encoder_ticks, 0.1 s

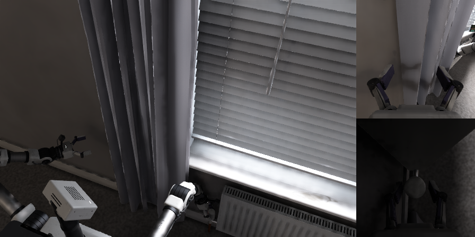R joints 95 4 58 137 41 -64, 664 -380 210, 3 -45 -89, -100 -8 1, 62. L joints 170 59 130 99 -24 6, 536 274 668, 74 -67 -7, -67 -74 -2, 96. Torso joints 128. Camera -379 -598 2021, 66 27 -70, 38 -92 1
3125,2088,2710,3607,2516,1321,62,3977,2724,3529,3175,1778,2115,96,128

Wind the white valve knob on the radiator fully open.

3109,2089,2674,3635,2546,1333,62,3976,2724,3529,3175,1777,2115,96,128
